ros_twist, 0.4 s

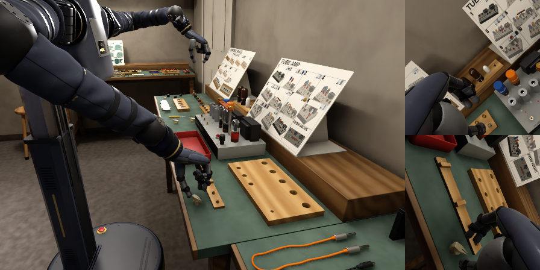R 417 -330 48, 17 -19 -97, 77 64 0, 31, tips 15 24 124, 24 70 125, 6 70 125, -10 40 66, -21 39 59. L 459 330 317, 0 0 -100, -100 0 0, 31, tips 15 -24 124, 24 -69 125, 6 -70 125, -10 -40 66, -21 -39 59. Base. Camera 402 -915 450, 5 92 -38, 100 -6 0

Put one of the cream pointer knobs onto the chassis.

right_twist: {linear: {x: -0.001, y: 0.002, z: -0.041}, angular: {x: 0.00, y: 0.00, z: 0.00}}
right_gripper: {position: 0.032}
right_thumb: {thumb_x: 0.000, thumb_y: 0.000, thumb_z: 0.000}
right_index: {index_x: 0.000, index_y: 0.000, index_z: 0.000}
right_middle: {middle_x: 0.000, middle_y: 0.000, middle_z: 0.000}
right_ring: {ring_x: 0.000, ring_y: 0.000, ring_z: 0.000}
right_little: {little_x: 0.000, little_y: 0.000, little_z: 0.000}
left_twist: {linear: {x: 0.000, y: 0.000, z: 0.000}, angular: {x: 0.00, y: 0.00, z: 0.00}}
left_gripper: {position: 0.031}
left_thumb: {thumb_x: 0.000, thumb_y: 0.000, thumb_z: 0.000}
left_index: {index_x: 0.000, index_y: 0.000, index_z: 0.000}
left_middle: {middle_x: 0.000, middle_y: 0.000, middle_z: 0.000}
left_ring: {ring_x: 0.000, ring_y: 0.000, ring_z: 0.000}
left_little: {little_x: 0.000, little_y: 0.000, little_z: 0.000}
cmd_vel: {linear: {x: 0.000, y: 0.000}, angular: {z: 0.000}}
